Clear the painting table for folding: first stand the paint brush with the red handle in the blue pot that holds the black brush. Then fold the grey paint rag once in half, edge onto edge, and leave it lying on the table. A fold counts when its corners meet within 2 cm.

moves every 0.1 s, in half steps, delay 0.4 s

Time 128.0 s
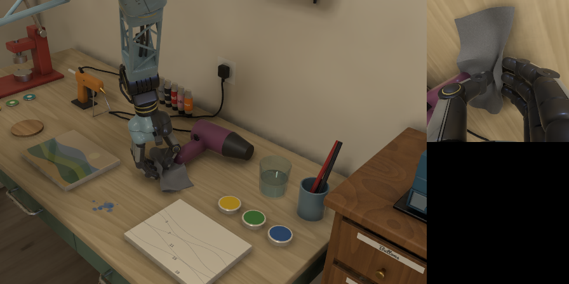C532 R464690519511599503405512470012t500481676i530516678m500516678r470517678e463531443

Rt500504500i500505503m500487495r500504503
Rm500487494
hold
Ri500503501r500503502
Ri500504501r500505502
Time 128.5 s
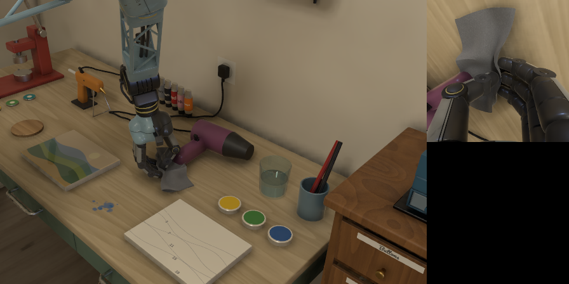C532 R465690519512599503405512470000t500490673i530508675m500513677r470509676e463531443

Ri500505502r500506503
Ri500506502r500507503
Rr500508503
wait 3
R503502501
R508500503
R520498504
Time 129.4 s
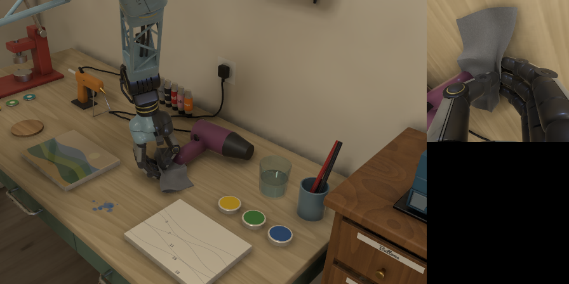C532 R465690519512599504405512470000t500490674i530514678m500513677r470512678e463531443

R528498506
R536500509t500506498i500495499r500493498
R538502510t500510497r500488496
R539500512t500513496i500496499r500489496
R538500510t500515495r500498499
R541500511t500515494r500502500
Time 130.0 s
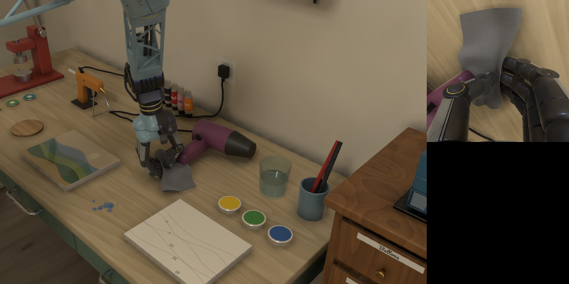C532 R469689520511599504405512470000t500490674i530517680m500513677r470518680e463531442

R538500510
R531500509t500512492r500501500
R523500506t500511492
Rt500510491
R505500502t500509492
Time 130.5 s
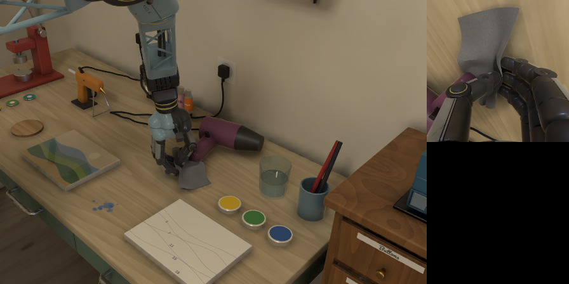C532 R478689522512599503405512470000t500493674i530513679m500516678r470511678e465535440

Rt500508493
Rt500509495
Rt500510496
Rt500511497
Rt500512499
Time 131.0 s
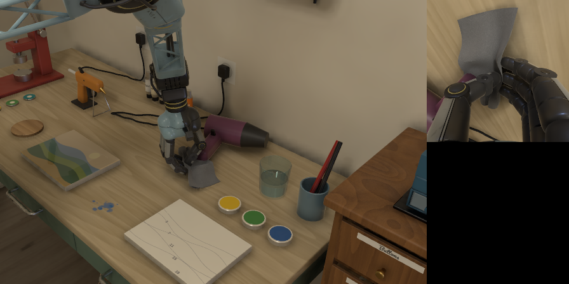C532 R484689523512599503405512470000t500492672i530513679m500515677r470513678e466538440

Rt500508499
Rt500503499
Rt500501498
Rt500501498
hold
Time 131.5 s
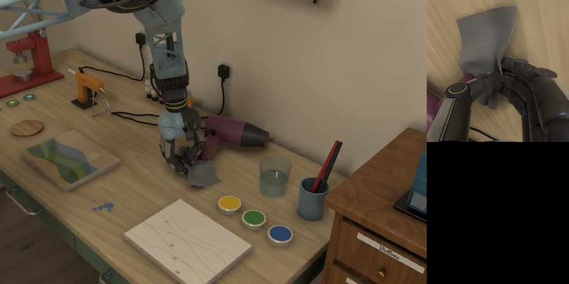C532 R484689524512599503405512470000t500493674i530513679m500516678r470513678e466538440

Rt500504497
Rt500507496
R503494501t500509496
R504486500t500511496
R509476500t500509497
R511468499t500505499
R515462499502496499500t500503499
R519460497501494497500t500502499
R523458497501492497500
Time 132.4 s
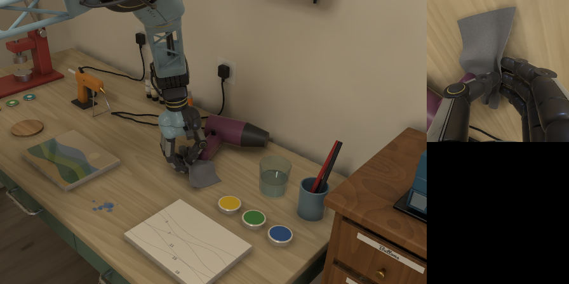C532 R484689524512599503405512470000t500491673i530513679m500514677r470513678e466537439

R522458500502492495500
R522458500502492495500
R520456499502492495500
R520456499503490496500
R520456499502490495500
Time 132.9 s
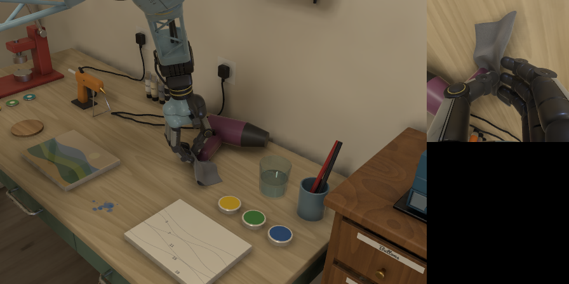C532 R488678523513599505407514467000t500490674i530513679m500513677r470513678e466531435

R515458499500492496500
R506464499501494497500
R504474500502496499500
R502480499
R499488498
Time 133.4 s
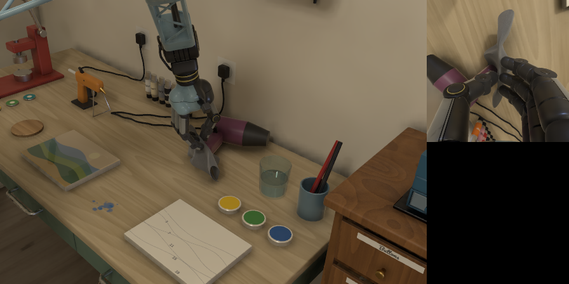C532 R494667523517598508411519459000t500489675i530513679m500512677r470513678e465524431

R497490499
hold
R498496501
hold
R500502500499498498500
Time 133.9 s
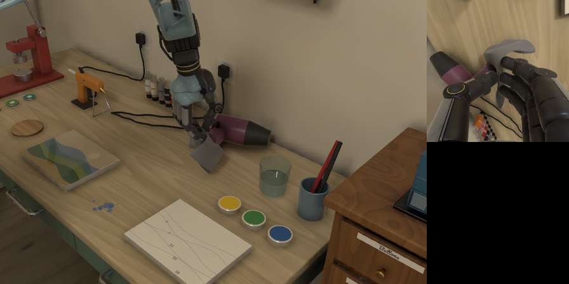C532 R495661523518598509412520457000t500489675i530513679m500512677r470513678e464519429

R500508500
R500512500500500500500
R499518498
R498524496
R493528495
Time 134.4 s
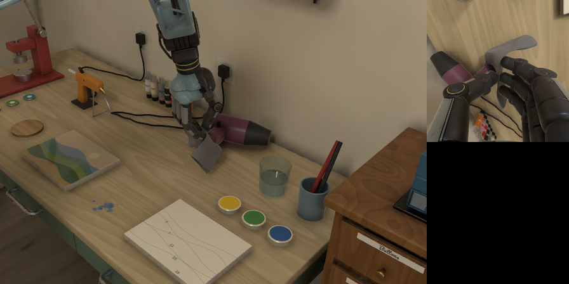C532 R495660523518598509412521456000t500489675i530513679m500512677r470513678e464519429

R487528493
R483526488
R479526488
R477526485
R473526482
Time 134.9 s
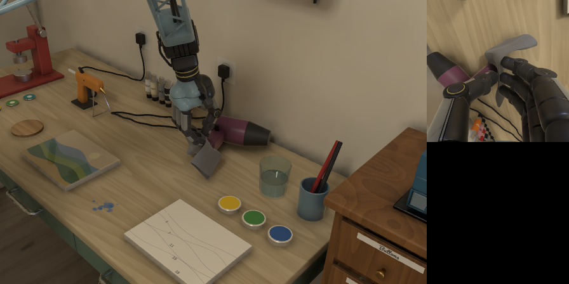C532 R494666523518598509412520456000t500489675i530513679m500512677r470513678e464522430

R469524482e502502499
R468522480
R467524479
R467526479499500503500
R466526481496500506500
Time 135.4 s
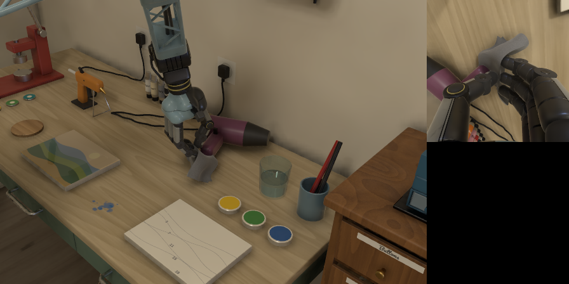C532 R489673519518598509412521456000t500489675i530513679m500512676r470513678e464523431

R468524480493500513500
R470526481492500515500
R470526481492500515500
R471526483494500514500
R473526482494500514500
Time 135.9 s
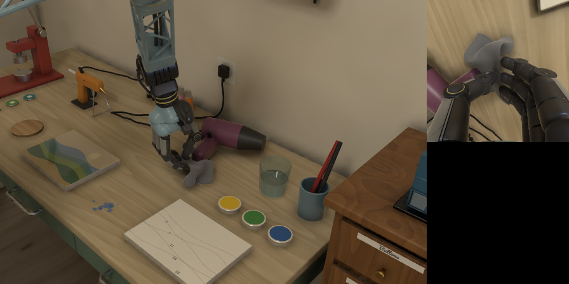C532 R481679515518598509412520456000t500489675i530513679m500512676r470513678e465524432

R479522486495500512500
R484518490496500509500
R491510496496500506500
hold
R499500498
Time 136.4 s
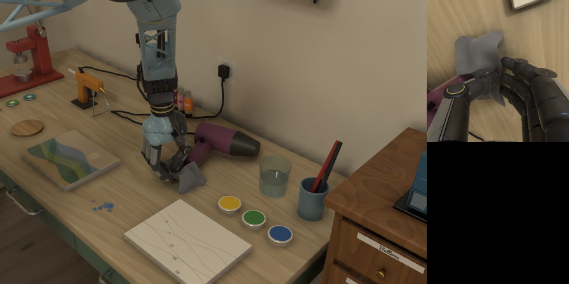C532 R473686510505600503411506455000t500489675i530513679m500512676r470513678e468531429

hold
hold
hold
R490502494t500493501i500503499m500504502r500503500
R478502487t500487501i500506499m500509502r500507500
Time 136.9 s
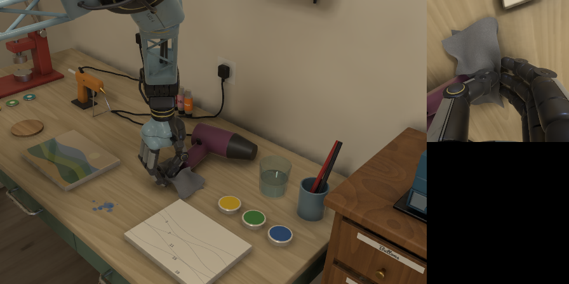C532 R470689508500600500411499455000t500489675i530513679m500512676r470513678e469535428

R471502483t500483501i500510500m500514502r500510500
R474498484t500484500i500511500m500513500r500511500
R475488486i500512500m500511500r500511500
R478474487t500489500i500512500m500510500r500511500
R487446491t500491500i500512500m500510500r500512500
R498422496500500500500t500490500i500511500m500511500r500512500
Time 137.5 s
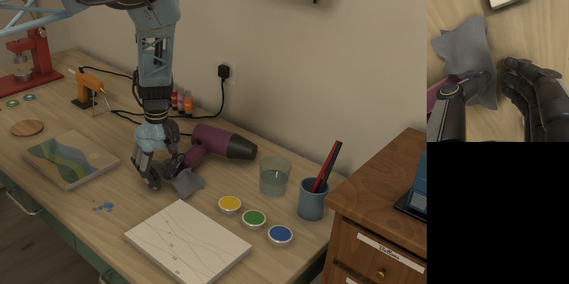C532 R466689506500600500411500455023t500475676i530520678m500522678r470520678e468533428

R517406507t500491500i500510500m500510500r500511500
R531402513t500493500e490454462
R541400520e491460464
R543400519e489460470
R541400520e487462475
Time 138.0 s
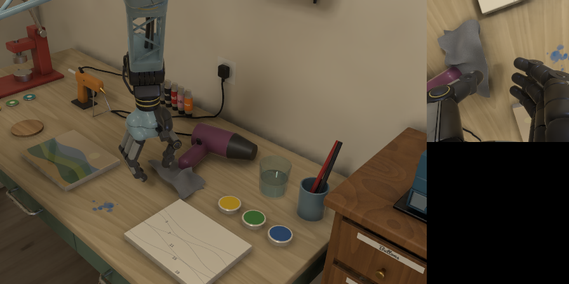C532 R463676503500600500411500455054t500460676i530538678m500538678r470538678e466523425

R539404521e487464478
R532420515e489472483
R526438512e492480488
R514466506
hold
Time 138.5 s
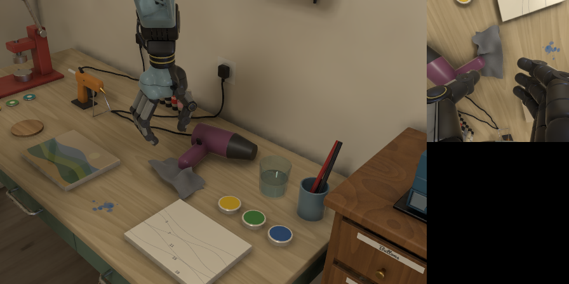C532 R473650508500600500411500455064t500455676i530542678m500542678r470543678e463511417

hold
hold
R504522496499504503500
R508546489497510508500
R512574483496516513500
R514588479495520516500
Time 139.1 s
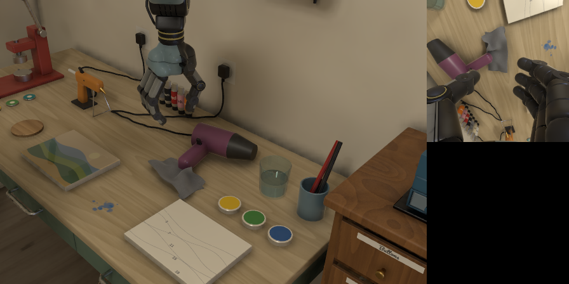C532 R477639510500600500411500455064t500455676i530542678m500542678r470543678e461506414

R515598477495520516500
R515598477495520516500
R513594478496518513500
R512590483496514511500
R506582490498508505500
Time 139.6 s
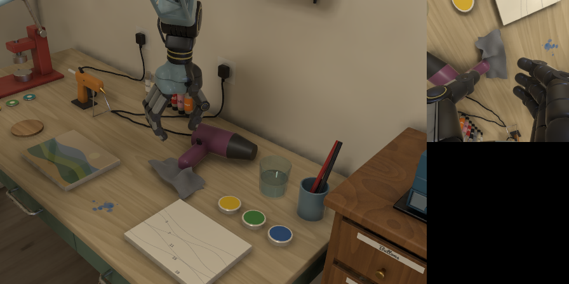C532 R479653507491600497407491465064t500455676i530542678m500542678r470543678e466517415

R501574497
R500554500
R498536501
R501520502
R499514498
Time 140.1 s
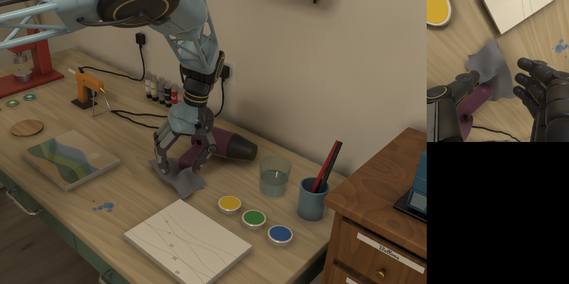C532 R482675502479598495405479478064t500455676i530542678m500542678r470543678e472538417

R499508489
R496502479
R495494476
R494484479
R496468487
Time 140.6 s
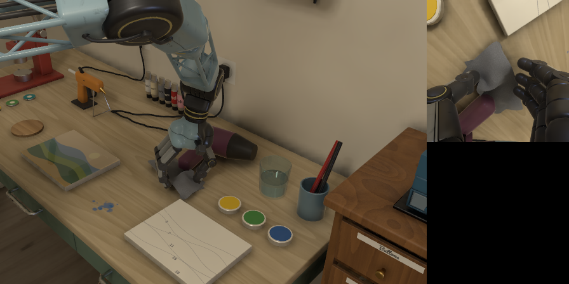C532 R482687502480598496405479479064t500455676i530542678m500542678r470543678e473544419

R496446497
R494420514502496495500
R488402526503492487500
R483392533504488485500e473412505
R480392532504488485500
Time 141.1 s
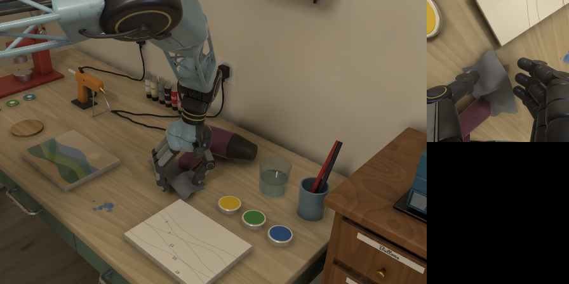C532 R481685498480598496404480479064t500455676i530542678m500542678r470543678e473540415

R485394532504490485500
R485398532504490487500
R485412528504492489500
R491434518503494492500
R495464512500496496500
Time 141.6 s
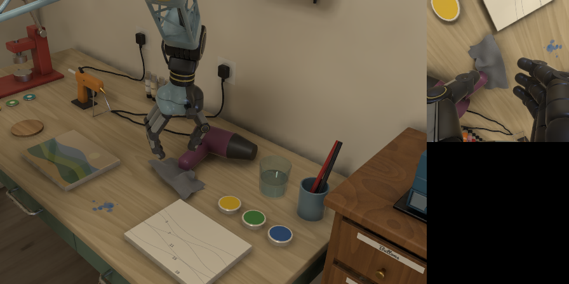C532 R478659504490600498405490471064t500455676i530542678m500542678r470543678e467520414

hold
hold
hold
R505520493500504504500
R509544487498506510500
